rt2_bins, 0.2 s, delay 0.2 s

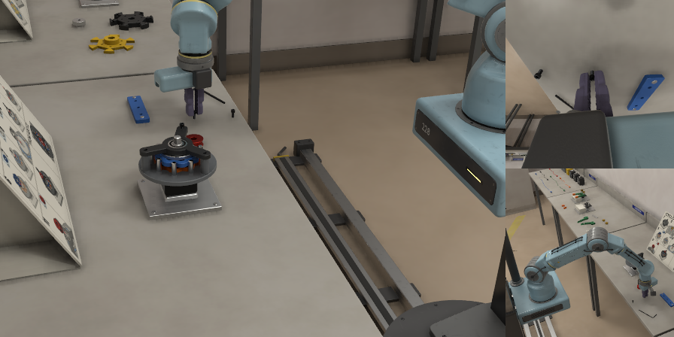R 584 -244 28, 0 0 -100, 99 17 0, 7. Base. Camera 921 1213 743, -26 -83 -49, -96 29 2

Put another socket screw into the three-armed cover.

0 131 134 142 128 128 133 237 128 128 128
